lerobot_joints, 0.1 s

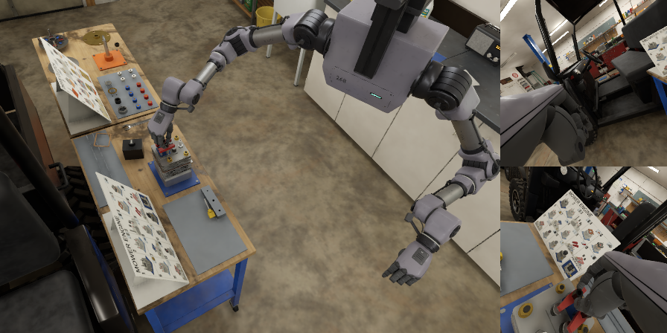R joints -15 59 97 56 -42 3, 433 -554 222, -1 0 -100, 100 6 -1, 4, tips 14 33 125, 22 60 126, 5 43 74, -11 40 66, -27 37 60. L joints -25 42 124 23 -36 24, 436 359 280, 32 -14 -94, -94 9 -34, 0, tips 21 -44 80, 20 -47 125, 5 -44 74, -11 -40 66, -27 -37 60. Torso joints 676. Base. Camera 1036 167 1256, -55 -30 -78, -57 81 9
{"right_j1.pos": -15.0, "right_j2.pos": 59.4, "right_j3.pos": 96.8, "right_j4.pos": 56.1, "right_j5.pos": -42.2, "right_j6.pos": 3.5, "right_grip.pos": 4, "right_thumb_x.pos": 14.5, "right_thumb_y.pos": 33.1, "right_thumb_z.pos": 124.6, "right_index_x.pos": 21.6, "right_index_y.pos": 60.4, "right_index_z.pos": 125.7, "right_middle_x.pos": 5.0, "right_middle_y.pos": 43.4, "right_middle_z.pos": 74.1, "right_ring_x.pos": -11.3, "right_ring_y.pos": 39.9, "right_ring_z.pos": 66.0, "right_little_x.pos": -27.0, "right_little_y.pos": 37.4, "right_little_z.pos": 59.8, "left_j1.pos": -24.6, "left_j2.pos": 41.9, "left_j3.pos": 123.8, "left_j4.pos": 22.9, "left_j5.pos": -35.9, "left_j6.pos": 24.4, "left_grip.pos": 0, "left_thumb_x.pos": 21.1, "left_thumb_y.pos": -44.3, "left_thumb_z.pos": 80.3, "left_index_x.pos": 20.4, "left_index_y.pos": -47.4, "left_index_z.pos": 124.6, "left_middle_x.pos": 5.0, "left_middle_y.pos": -43.5, "left_middle_z.pos": 74.1, "left_ring_x.pos": -11.3, "left_ring_y.pos": -40.2, "left_ring_z.pos": 66.1, "left_little_x.pos": -26.9, "left_little_y.pos": -37.2, "left_little_z.pos": 59.9, "t1.pos": 675.9, "forward.pos": 0.0, "left.pos": 0.0, "turn_left.pos": 0.0}

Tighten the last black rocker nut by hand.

{"right_j1.pos": -15.6, "right_j2.pos": 55.1, "right_j3.pos": 99.5, "right_j4.pos": 37.6, "right_j5.pos": -46.2, "right_j6.pos": 26.6, "right_grip.pos": 3, "right_thumb_x.pos": 15.2, "right_thumb_y.pos": 33.9, "right_thumb_z.pos": 124.4, "right_index_x.pos": 21.5, "right_index_y.pos": 59.1, "right_index_z.pos": 125.5, "right_middle_x.pos": 5.0, "right_middle_y.pos": 43.4, "right_middle_z.pos": 74.6, "right_ring_x.pos": -11.3, "right_ring_y.pos": 39.9, "right_ring_z.pos": 66.4, "right_little_x.pos": -27.0, "right_little_y.pos": 37.4, "right_little_z.pos": 60.3, "left_j1.pos": -24.6, "left_j2.pos": 41.9, "left_j3.pos": 123.8, "left_j4.pos": 22.9, "left_j5.pos": -35.9, "left_j6.pos": 24.4, "left_grip.pos": 0, "left_thumb_x.pos": 21.1, "left_thumb_y.pos": -44.8, "left_thumb_z.pos": 80.7, "left_index_x.pos": 20.5, "left_index_y.pos": -47.3, "left_index_z.pos": 125.0, "left_middle_x.pos": 5.0, "left_middle_y.pos": -43.5, "left_middle_z.pos": 74.0, "left_ring_x.pos": -11.3, "left_ring_y.pos": -40.2, "left_ring_z.pos": 66.0, "left_little_x.pos": -27.0, "left_little_y.pos": -37.2, "left_little_z.pos": 59.8, "t1.pos": 675.9, "forward.pos": 0.2, "left.pos": 0.0, "turn_left.pos": 0.0}
